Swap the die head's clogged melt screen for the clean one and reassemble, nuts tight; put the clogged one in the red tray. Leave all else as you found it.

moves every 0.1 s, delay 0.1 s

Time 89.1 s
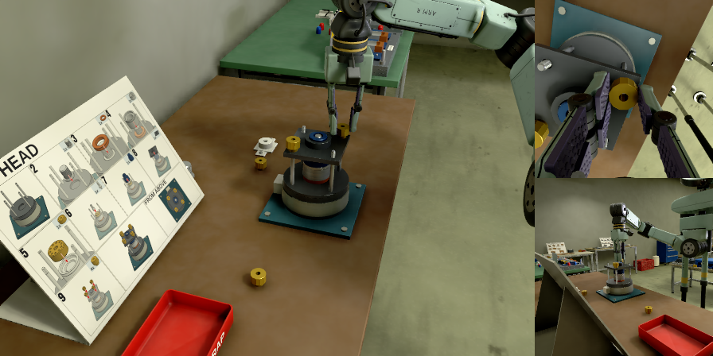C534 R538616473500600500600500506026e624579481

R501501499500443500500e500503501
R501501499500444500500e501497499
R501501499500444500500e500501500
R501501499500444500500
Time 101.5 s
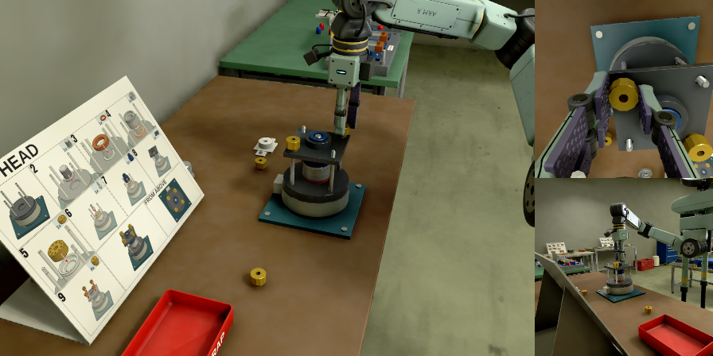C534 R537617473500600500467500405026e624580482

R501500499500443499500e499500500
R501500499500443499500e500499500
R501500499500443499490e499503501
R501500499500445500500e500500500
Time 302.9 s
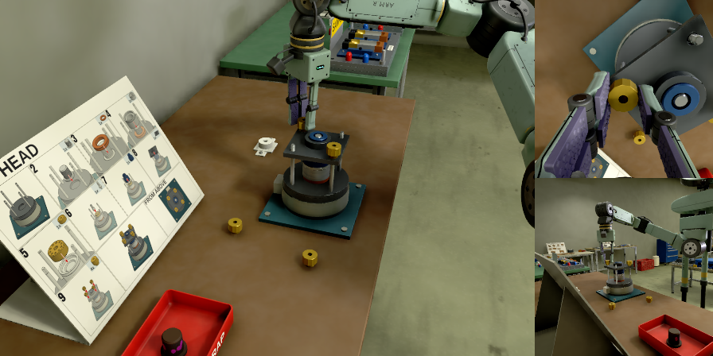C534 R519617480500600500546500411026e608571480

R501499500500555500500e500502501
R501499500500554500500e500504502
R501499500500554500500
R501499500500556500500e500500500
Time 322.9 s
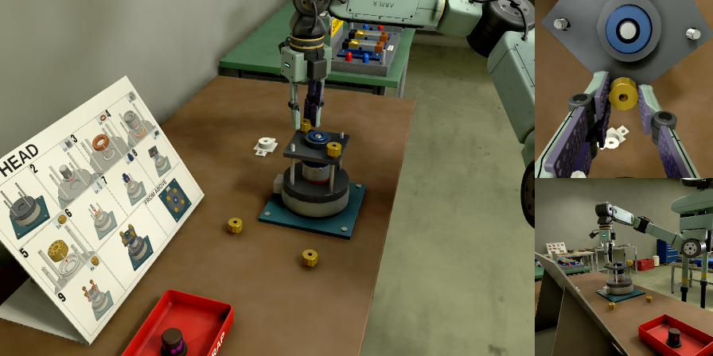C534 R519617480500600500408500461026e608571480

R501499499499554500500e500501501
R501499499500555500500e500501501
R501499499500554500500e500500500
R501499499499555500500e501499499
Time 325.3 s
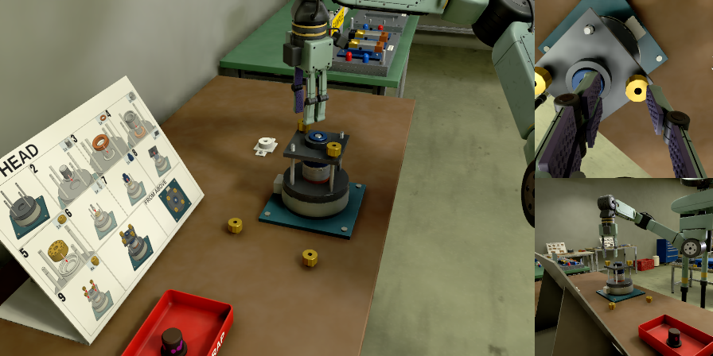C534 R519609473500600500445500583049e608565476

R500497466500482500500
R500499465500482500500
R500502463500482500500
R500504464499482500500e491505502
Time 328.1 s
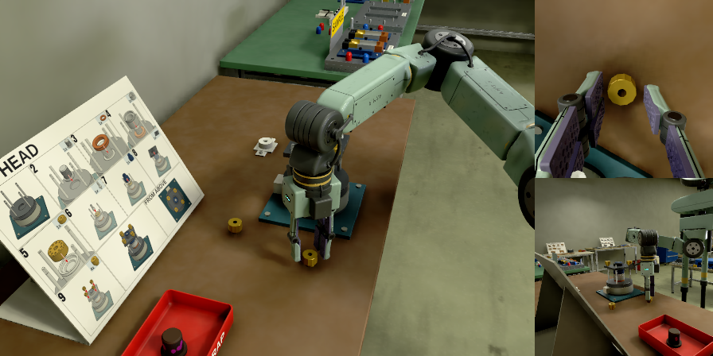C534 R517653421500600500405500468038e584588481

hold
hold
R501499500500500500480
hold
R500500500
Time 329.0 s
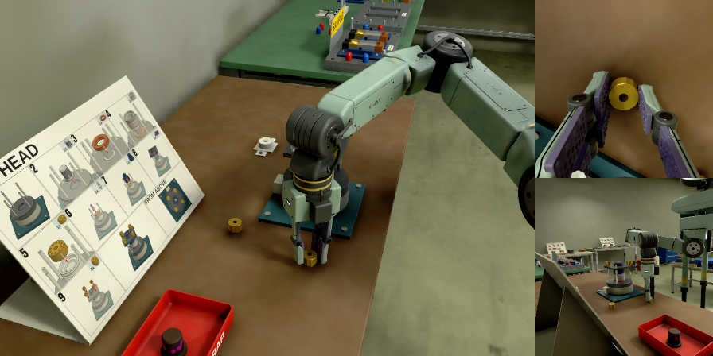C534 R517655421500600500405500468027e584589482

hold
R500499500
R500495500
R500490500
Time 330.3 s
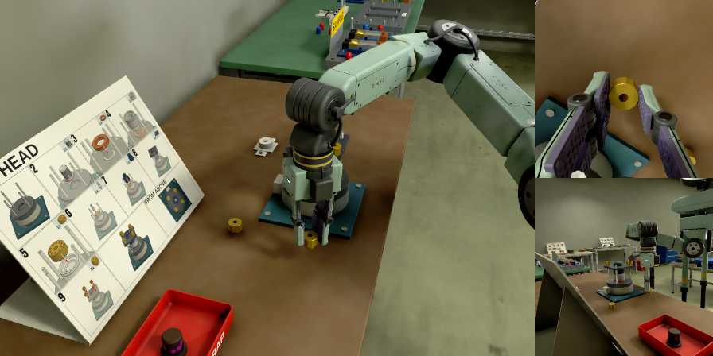C534 R517644421500600500405500468026e585584480

R501488501500484501500
R502481502500481500500e501502501
R502477503500481499500
R502473507500481499500
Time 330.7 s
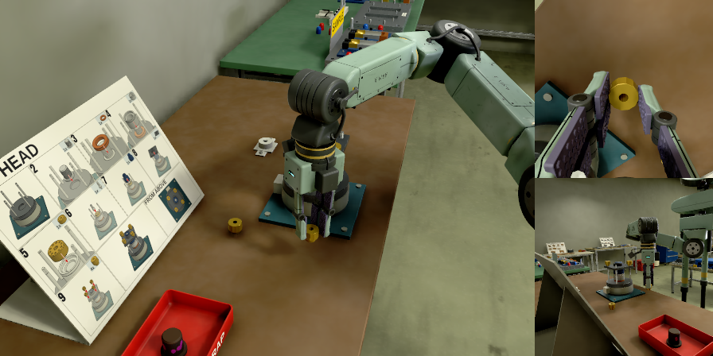C534 R518638422500600500415500447026e586584481

R503469510500481500500
R505469513500481500500
R506471516500481500500
R506473519500481500500e516488500
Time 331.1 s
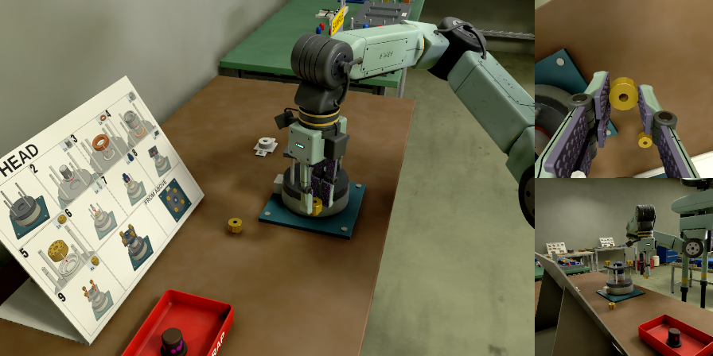C534 R519626425500600500431499428026e588583481

R507475522501481500500e518485499
R508476524501481500500e517494502
R509479525500482500500e519495502
R509481527500482499500e521490500
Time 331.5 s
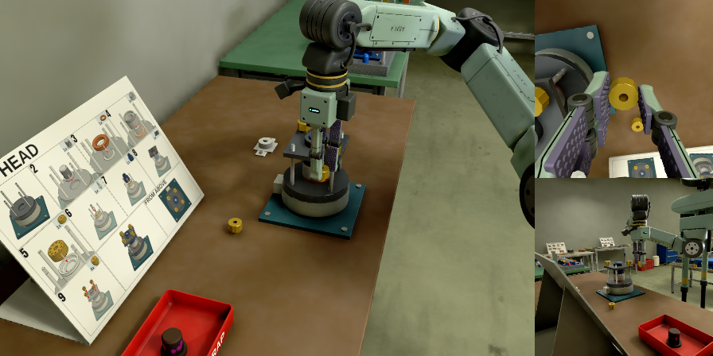C534 R522615434499600500454500411026e596579482

R510482528500481499500e519493500
R510484528500481500500e521493500
R511487530501481500500e522493499
R511489530501481500500e523492498
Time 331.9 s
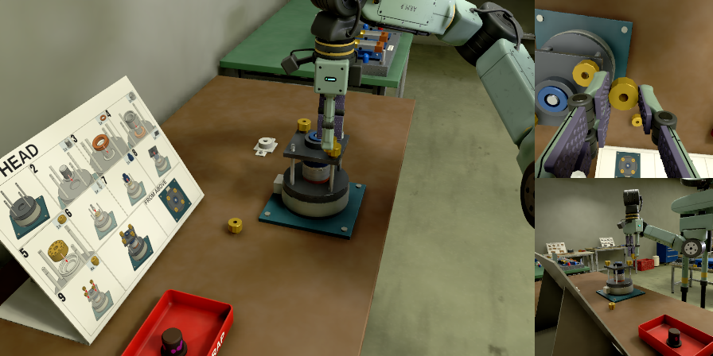C534 R527607446500600499481499402026e605576482

R511490530500481500500e520496499
R511492531500481500500e518499500
R511494532500481500500e518497498
R510498531501481500500e518497498
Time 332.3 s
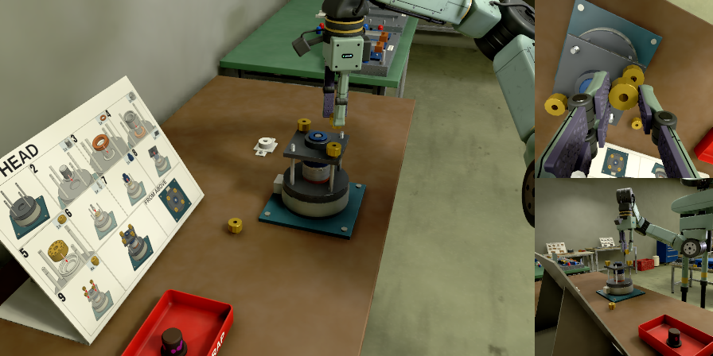C534 R532603460500600499509499400026e614575481

R510501529501481500500e518496497
R508506522500481500500e512502500
R505510515500482500500e506509503
R502514507501488500500e504510504
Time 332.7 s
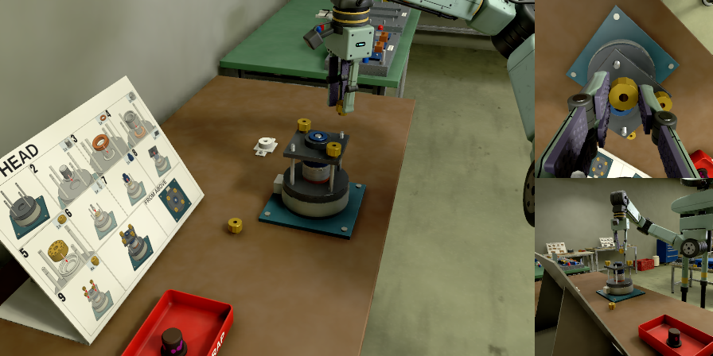C534 R537604471500600499538499407026e621574480

R501516501501494500500e505504501
R500511500e504499499
hold
hold
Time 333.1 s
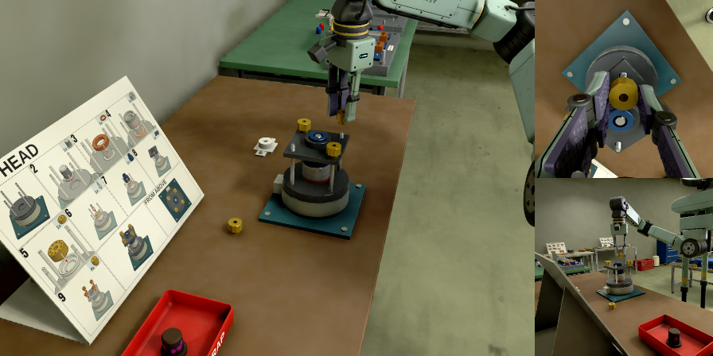C534 R537609473500600500548500413026e623577481

hold
R501507499
R501513499
R500511499
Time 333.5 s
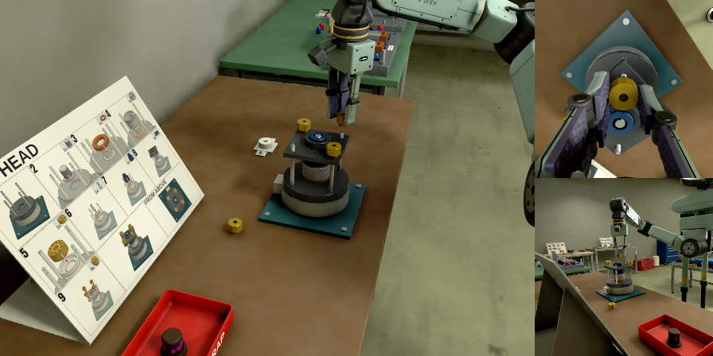C534 R537611473500600500548500412026e623577481

R500505499
R500505500
R500508500
R500508500
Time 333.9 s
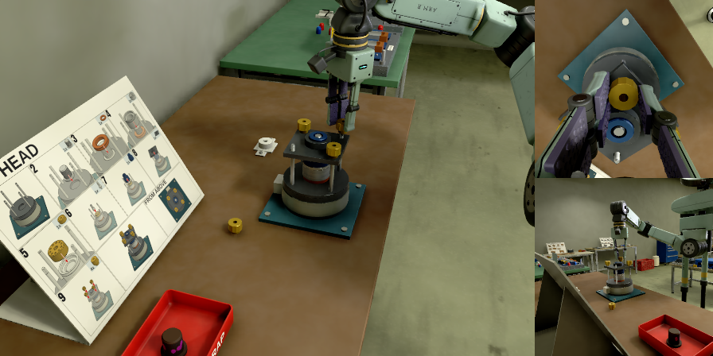C534 R537615473500600500548500412026e624579482

R500506500
hold
hold
R501502499500522500500
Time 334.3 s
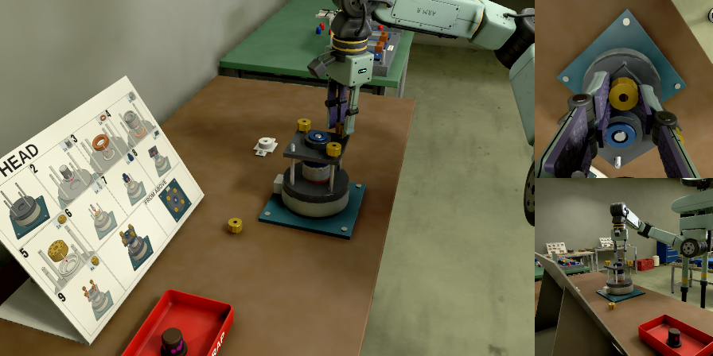C534 R537616473500600500548500412026e624580482

R501502499499544500500
R501503499499552499500
R501502499499554499500e502491496
R501502499499554499500e501494497
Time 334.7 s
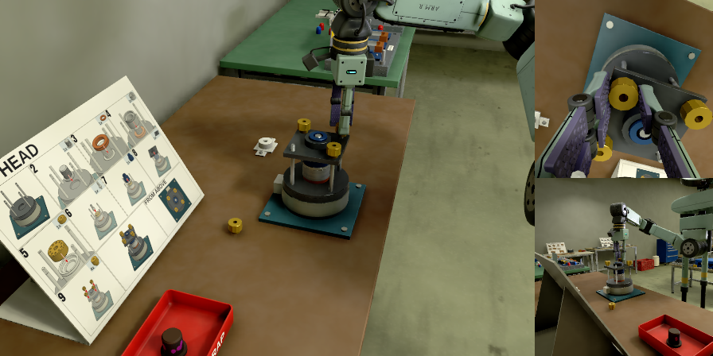C534 R537616473499600500488500401026e626574479

R501502498499553499500e500499500
R501502498499554500500e500501500
R501502498499554500500e500503501
R501502498499555500500e500500500
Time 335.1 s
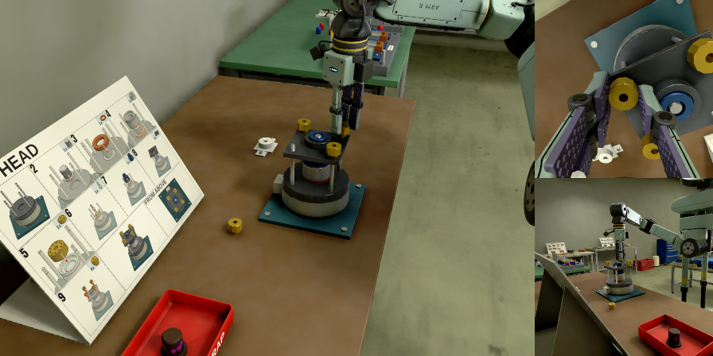C534 R537616474499600501421500439026e626573479

R501502498499554500500e500501501
R500502498499554500500e499504502
R500502497499554500500e500501500
R500502497499554500500e500501500
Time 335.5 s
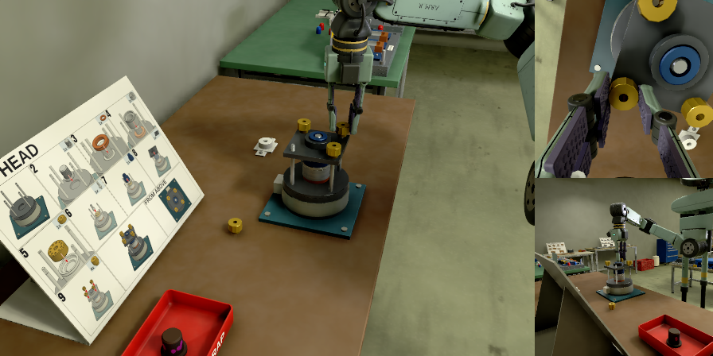C534 R537616474500600501401500515026e626573479

R500502498499553500500e501500500
R500502498499554500500e501498499
R500502498499550500500e501500500
R499502497499531500500
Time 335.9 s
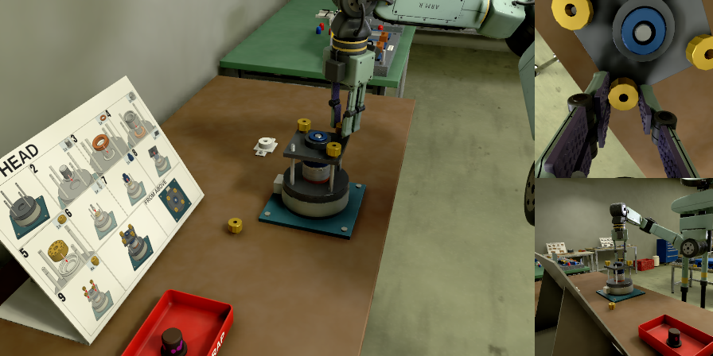C534 R538616474500600500448500585026e626572478

R499502498499512500500
hold
hold
R499502498499502501514
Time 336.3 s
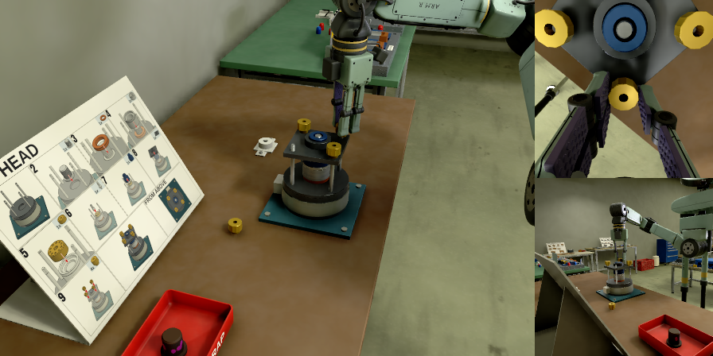C534 R538616474500600500457500590026e626572478

R499502498499499501510
R500501498500479500500
R500500499500457500500
R500500500500448500500e492525511
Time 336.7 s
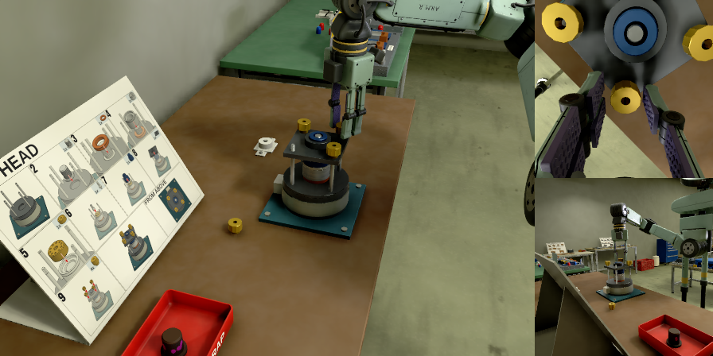C534 R537617473500600500439500579036e626573479

R500500501500445500500e495514506
R500500500500444500500e497505502
R500500500500445500500e499500500
R500500500500444500500e499502501
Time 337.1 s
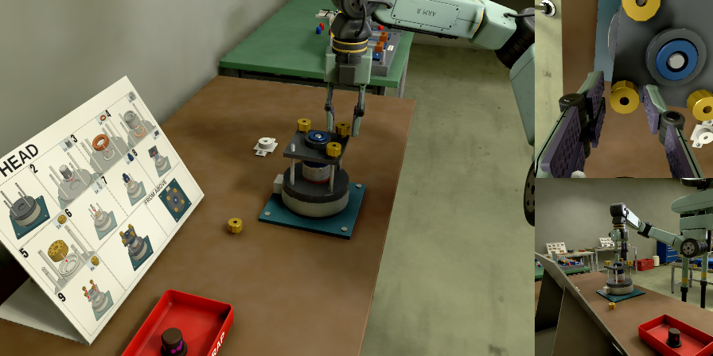C534 R538617473500600500400500509036e624580482

R500500500500446500500e501497499
R500500499500445500500e500500500
R500500500500445500500e501498499
R499500500500446501500e500503501
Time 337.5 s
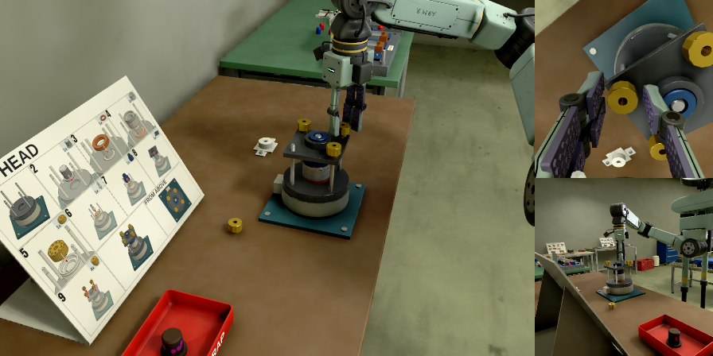C534 R537617473500600500433500425036e624579482

R500500500500446501500e501500500
R500501500500446500500e500499500
R500500500501445500500e501497499
R500500500500445500500e500501500
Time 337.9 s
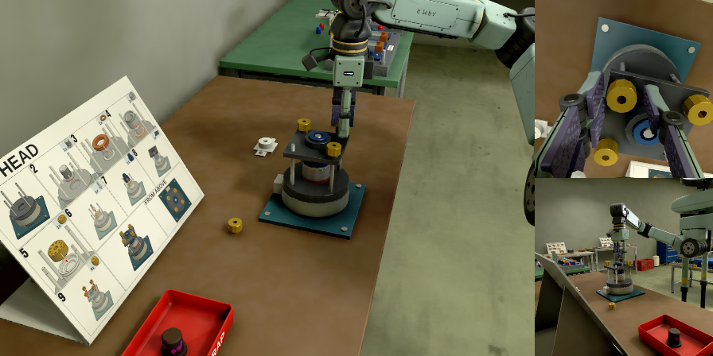C534 R537617473500600500499500400036e624579482

R500500500500445500500e500500500
R500500500500444500500e499502501
R500500500500445500500e500500500
R500500500500445500500e500503501
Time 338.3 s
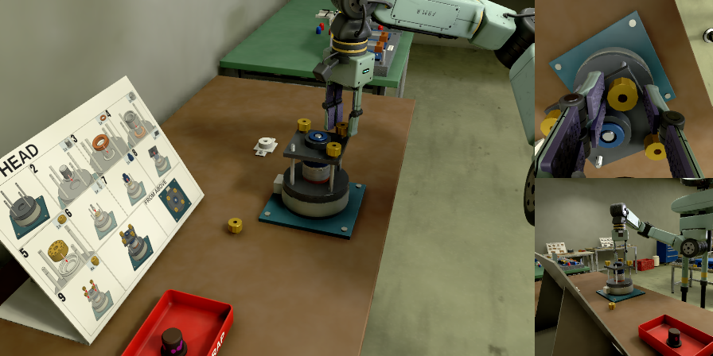C534 R537617473500600500580500440036e624580482

R500500500500445500500e500500500
R500500500500445500500e501495498
R500500500500445500500e501498499
R500500500500444500500e500500500
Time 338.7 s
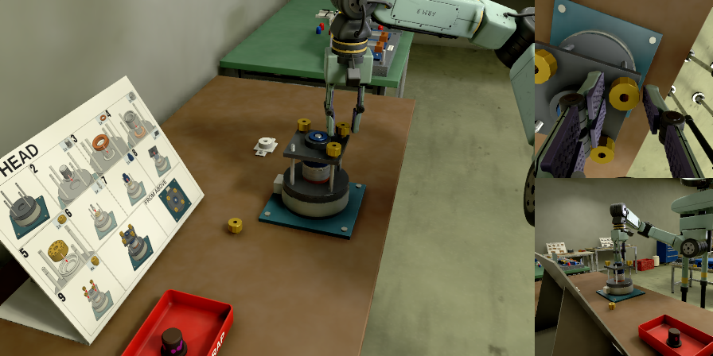C534 R537617473500600500600500508036e624579482

R500500500500445500500e499502501
R500500500500445500500e500500500
R500500500500445500500e500502501
R500500500500445500500
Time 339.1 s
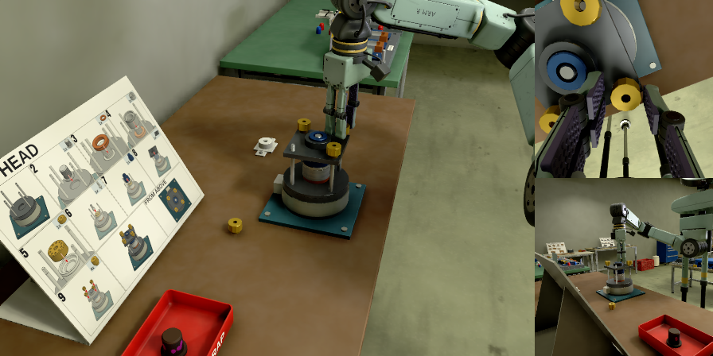C534 R537617473500600500554500584036e624580482

R500500500500449500482
R500501500500469500500
R500500500500495500500
R500499500500523500500e505488496
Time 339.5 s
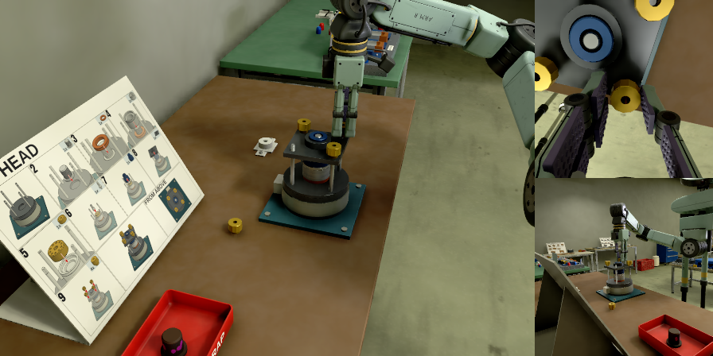C534 R537617473500600500510500600028e622585484

R500499498500544500500
R500499498500554500500
R500499498500556500500
R500499498500555500500e506475489
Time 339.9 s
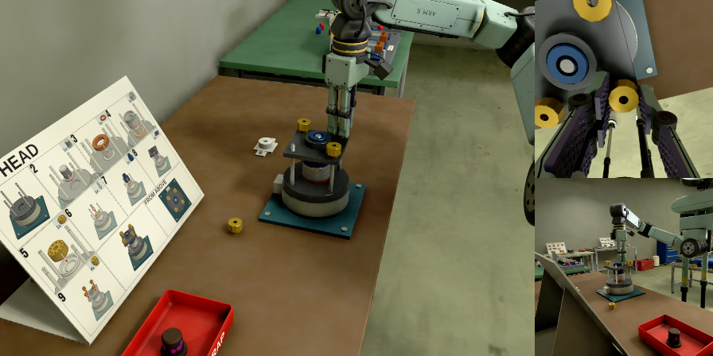C534 R538617473500600500567500574026e625579482

R500499498500555500500e503487494
R500499498500555500500e500496498
R500499498499556500500e499500500
R500499498499555500500e500497499
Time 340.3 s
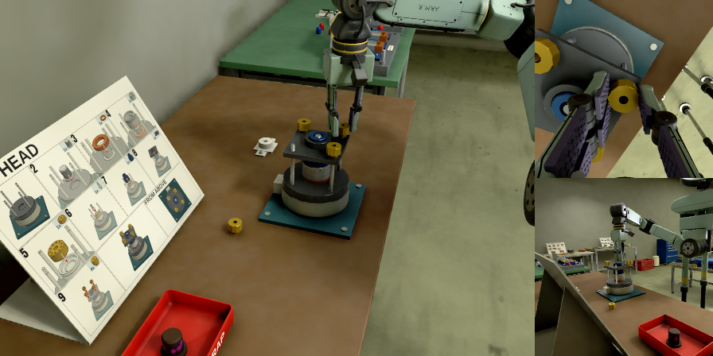C534 R538617473500600500600500502026e626573479

R500499498500556500500e500499500
R500499498500555500500e499502501
R500499498499555500500e500500500
R500499498499556501500e500503501
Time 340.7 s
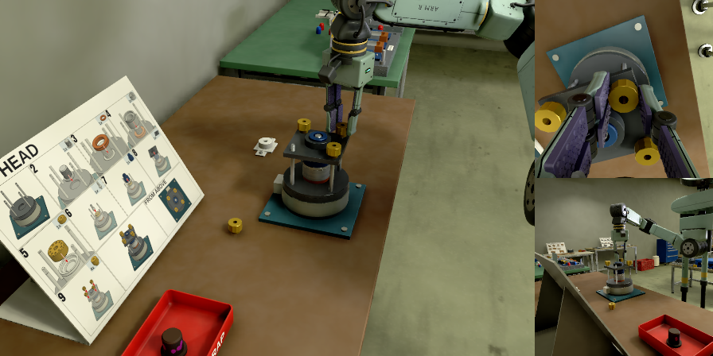C534 R537617473500600500570500429026e626573479

R500499498500556500500e501498499
R500499498500555500500e499500500
R500499498500556500500e500500500
R500499498500555500500e500500500
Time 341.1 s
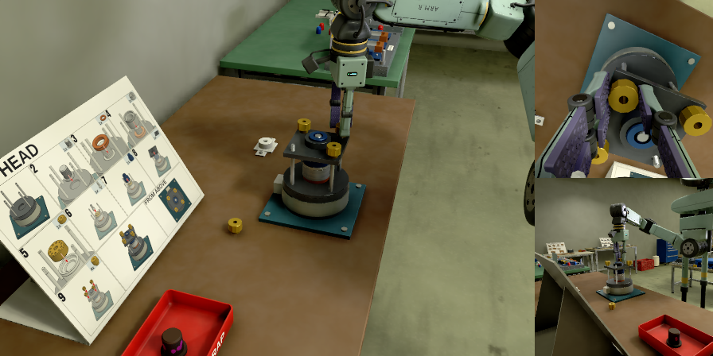C534 R537617473500600500495500400026e626573479

R500499498500555500500e500502501
R500499498500556500500e501500500
R500499498500555500500e501498499
R500498498500555500500e501497499
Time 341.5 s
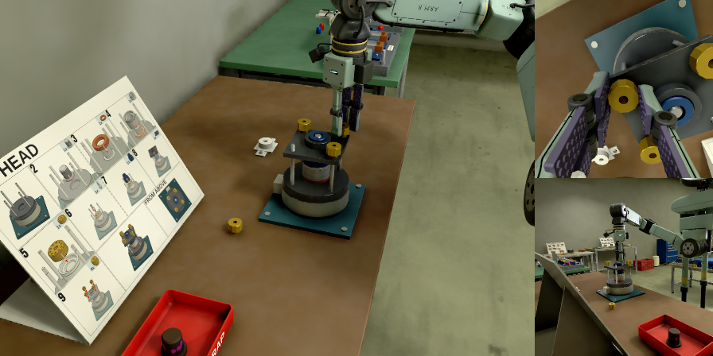C534 R537617473500600500417500444026e626573479

R500498498499555500500e500502501
R500498498499555500500e500501500
R500498498500556500500e500500500
R500498498500556500500e501497499
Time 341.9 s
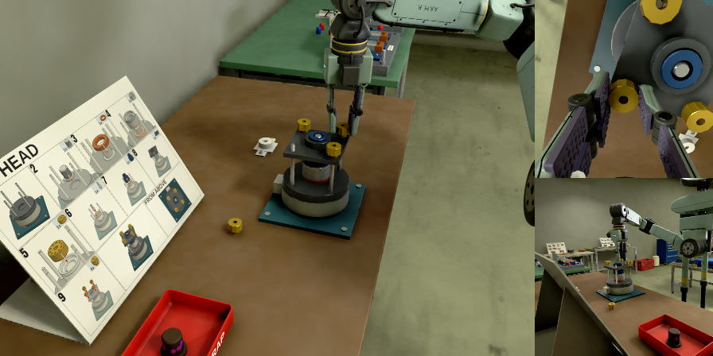C534 R537617474500600500401500511026e626573479

R500498498500556500500e500499500
R500498498500555500500e501498499
R500498498499551501500e501499499
R500498498500532501500e501501500
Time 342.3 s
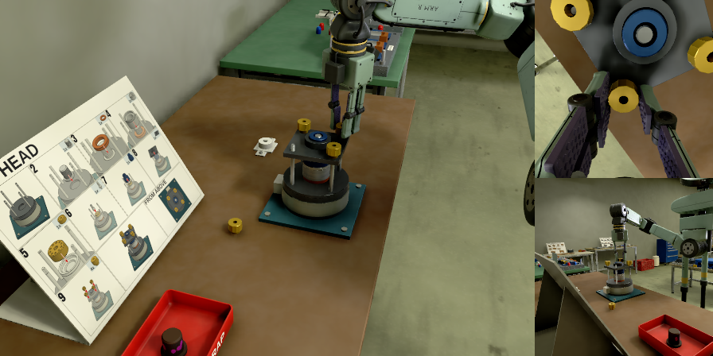C534 R537617474500600500440500580026e626573479

R500498498500513500500
hold
hold
R500498498500502500514
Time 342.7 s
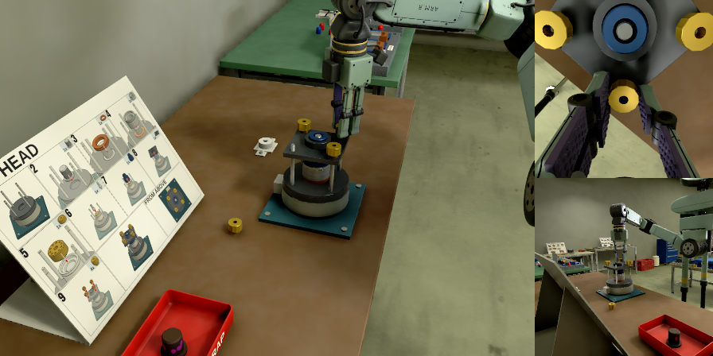C534 R537617474500600500457500590026e626573479

R500498498500499500510
R500499498499480500500
R500500500499458500500
R499500501500448500500
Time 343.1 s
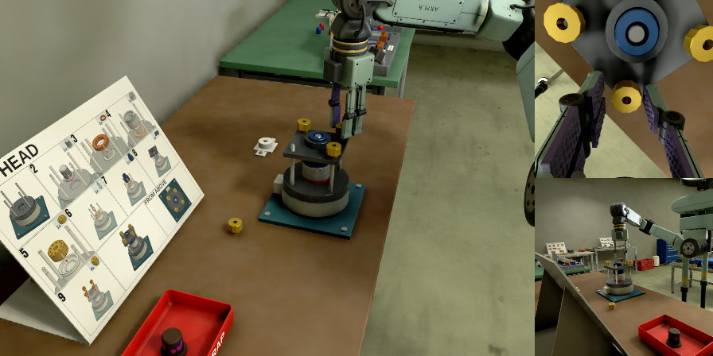C534 R537617473500600500439500580037e626574479

R500500500500445500500e497509504
R500500500500445500500
R500501500500445500500e500502501
R500501500500445500500e500500500
